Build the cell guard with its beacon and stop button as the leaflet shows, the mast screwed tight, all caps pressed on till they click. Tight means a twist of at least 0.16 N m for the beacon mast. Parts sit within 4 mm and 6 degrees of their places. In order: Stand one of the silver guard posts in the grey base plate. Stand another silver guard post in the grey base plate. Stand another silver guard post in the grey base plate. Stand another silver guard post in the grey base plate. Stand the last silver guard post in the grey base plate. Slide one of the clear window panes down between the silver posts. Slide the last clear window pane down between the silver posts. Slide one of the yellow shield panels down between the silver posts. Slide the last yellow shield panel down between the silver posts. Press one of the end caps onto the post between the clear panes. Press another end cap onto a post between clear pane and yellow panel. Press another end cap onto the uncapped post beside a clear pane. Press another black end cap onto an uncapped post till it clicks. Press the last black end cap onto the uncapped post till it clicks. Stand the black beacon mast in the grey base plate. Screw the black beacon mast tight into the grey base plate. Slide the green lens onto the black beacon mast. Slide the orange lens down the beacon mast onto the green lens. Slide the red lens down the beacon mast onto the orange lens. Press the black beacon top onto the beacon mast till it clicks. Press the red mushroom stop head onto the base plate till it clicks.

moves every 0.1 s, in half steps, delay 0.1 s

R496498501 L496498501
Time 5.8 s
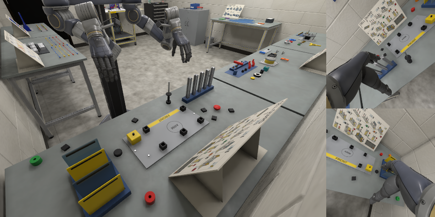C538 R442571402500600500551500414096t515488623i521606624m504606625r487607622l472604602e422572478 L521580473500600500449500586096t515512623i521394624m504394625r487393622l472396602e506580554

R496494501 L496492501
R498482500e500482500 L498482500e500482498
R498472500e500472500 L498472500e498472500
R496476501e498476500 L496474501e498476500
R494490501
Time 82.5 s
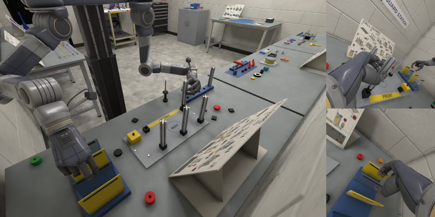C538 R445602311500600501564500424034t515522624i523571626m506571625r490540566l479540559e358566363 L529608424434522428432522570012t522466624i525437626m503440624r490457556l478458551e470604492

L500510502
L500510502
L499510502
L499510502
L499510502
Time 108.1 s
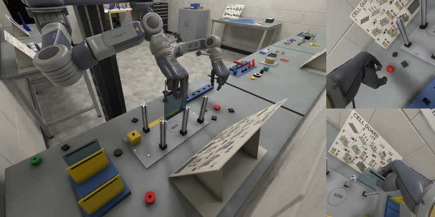C538 R512577367501600492566493425000t516539624i524553625m507553625r490543556l478542551e425544354 L573609439501600500463501593020t515477624i515428626m507457574r490460566l478461560e512587511

R498570499e491530504
R496574501e491536506
R496574501e492536508
R498568500e494532510
R496558501t503516493
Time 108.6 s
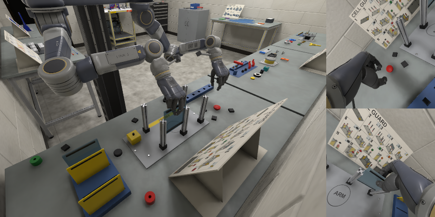C538 R511597367501600492566493425000t516539624i524553625m507553625r490543556l478542551e422553356 L573609439500600500463501593020t515477624i515428626m507457574r490460566l478461560e512587511

R496544501
R498530500
R498516500
hold
R496498501
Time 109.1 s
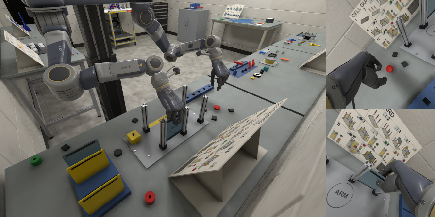C538 R512608367501600492566493425000t516539624i524553625m507553625r490543556l478542551e421559358 L573609439501600500463501593020t515477624i515428626m507457574r490460566l478461560e512587511

hold
Rt502512496i498494498m499494497
Rt501504499i499498499m500498499
R498500500t500499500i500501500m500501500
Rt500498500i500502500m500502500
R496496501t500497500i500503500m500503500
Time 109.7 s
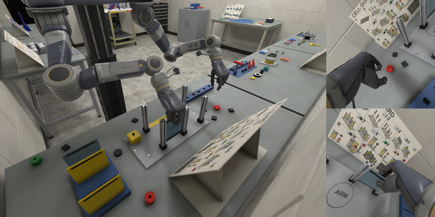C538 R512608367501600492566493425001t516538624i524554626m507554626r490543556l478542551e421559358 L573609439501600500463501593020t515477624i515428626m507457574r490460566l478461560e512587511

R496476501t500496500i500504500m500504500
R496452501t500493500i500509500m500509500r500498504l500498504e506476492
R489430498r500499503l500499503e505464486
R476416493r500498506l501498505e491464481
R441428485r500500504l500500503e459476473
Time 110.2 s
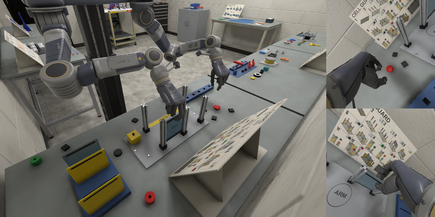C538 R511599367501600492566493425017t515531624i524563625m507563625r490542559l478541553e421554356 L573609439500600500463501593020t515477624i515428626m507457574r490460566l478461560e512587511

R402446478502500501500r500500504l500500503e424488467
R380464479r500500502l500500502e402500470
R375478483504500501500r500500502e390508479
R374492487r500500502l500500501e380514490
R372498488504502501500l500500501e375514503
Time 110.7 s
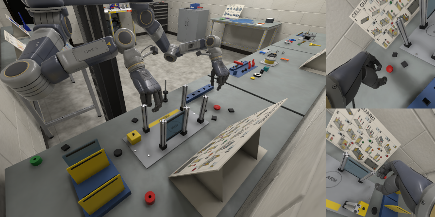C538 R486585362501600494566494425020t516529624i524565626m507565625r490541564l478540558e400552348 L573608438500600500463501593020t515477624i515428626m507457574r490460566l478461560e512587511

R371502486505502503500r500499501e364516516
R374508479505500503500r500499501e356516534
R379514467504500501500l501499501e349514555
R384518454504500501500e353510574
R398522442504500501500e374508584
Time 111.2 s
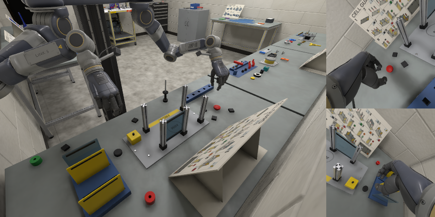C538 R452586356501600497565497424020t516529624i524565626m507565625r490540566l478540559e361556356 L573609438500600499463501593020t515477624i515428626m507457574r490460566l478461560e512587511

R414528434e404504581
R430532432502502501500e435502563
R446534437e459500545
R462536452e475506533
R471536466500500500500
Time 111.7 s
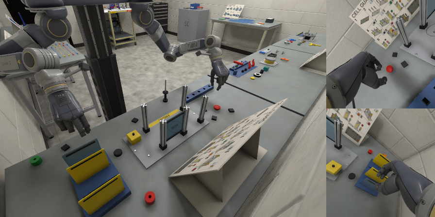C538 R430594339500600500565500424020t516529624i524565626m507565625r490540566l479539560e336557375 L572608438501600500463501593020t515477624i515428626m507457574r490460566l478461560e512587511

R483530479
R491522490
R496512499
R498504500
hold
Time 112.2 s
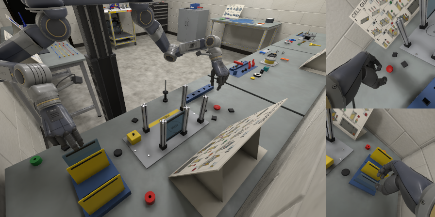C538 R426602334500600500565500424020t516529624i524565626m507565625r490540566l479539560e334560379 L572608438501600500463501593020t515477624i515428626m507457574r490460566l478461560e512587511

hold
R499500502
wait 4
R500500502
hold
R500500502
hold
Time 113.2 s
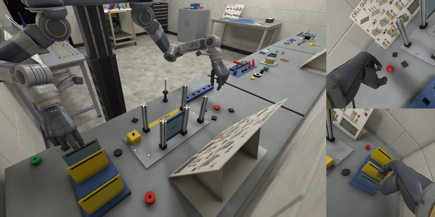C538 R426602334500600500565500424020t516529624i524565626m507565625r490540566l479539560e335560379 L572608438501600500463501593020t515477624i515428626m507457574r490460566l478461560e512587511

hold
R501516504i500499500m500499500
R501534506t500504499i500497499m500497499r500500499
R499544504t499501500i500499500m500499500r500500499
R499548502t500504499i500498499m500498499l500500499
R498542500t501509498i499496499m499496498r500500497l500500498
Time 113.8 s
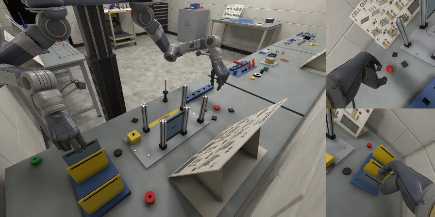C538 R426609334500600500565500424016t515531624i524563625m507563625r490540566l479539560e335564382 L573608438501600500463501593020t515477624i515428626m507457574r490460566l478461560e512587511

R499530502t500499500i500501500m500501500r500500501l500500501
R499516502t499496501i500502501m500502501l500500501
Rr500500502
hold
hold
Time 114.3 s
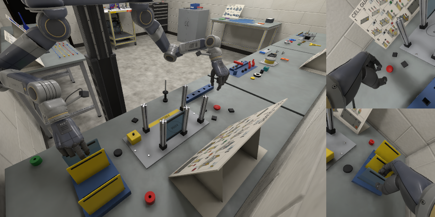C538 R426616334500600500565500424017t515531624i524563625m506563625r490540566l479539560e336568384 L573608438501600500463501593020t515477624i515428626m507457574r490460566l478461560e512587511

R498500500t500503500i500496500m500496500
Rt500504500i500495500m500495500
R498500500i500495500m500495500
Rt500503500i500494500m500495500
Rt500503500i500494500m500495500
Rt500503500i500494500m500495500
